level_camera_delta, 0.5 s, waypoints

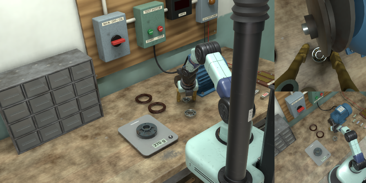R 156 737 1163, -2 88 47, 100 0 4, 58. Camera 758, -5 50 86, 99 11 0

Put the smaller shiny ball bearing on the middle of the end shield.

R500500499500500500460
